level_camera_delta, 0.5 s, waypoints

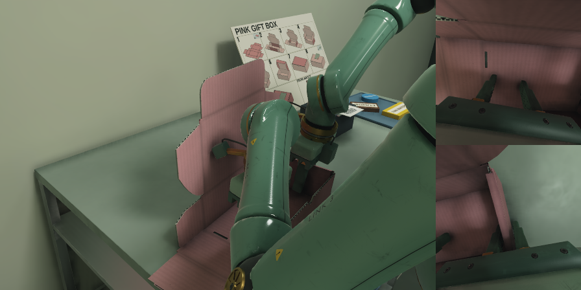R 182 446 701, -11 99 9, 60 0 80, 21. L 70 455 566, -6 100 6, 71 0 70, 49. Base. Camera 1290, 0 45 89, 100 -1 0

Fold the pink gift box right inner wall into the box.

R479495515516500522497 L501508498499501500501 B500500500
